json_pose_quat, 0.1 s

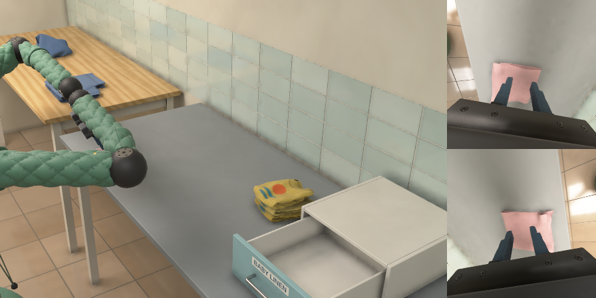R 625 -123 88, 40 0 -92, -90 16 -40, 35. L 642 -5 89, 38 -14 -91, 90 -16 40, 37. Base. Camera -135 -1909 1020, 53 72 -45, 81 -59 1
{"right": {"position": [0.625, -0.123, 0.088], "rotation": [0.156, -0.633, 0.746, -0.133], "gripper": 0.035}, "left": {"position": [0.642, -0.005, 0.089], "rotation": [0.178, 0.756, 0.622, 0.105], "gripper": 0.037}, "base": [0.000, 0.000, 0.000]}

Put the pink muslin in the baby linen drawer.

{"right": {"position": [0.648, -0.128, 0.088], "rotation": [0.121, -0.637, 0.756, -0.088]}, "left": {"position": [0.666, -0.012, 0.089], "rotation": [0.134, 0.762, 0.630, 0.067], "gripper": 0.039}}
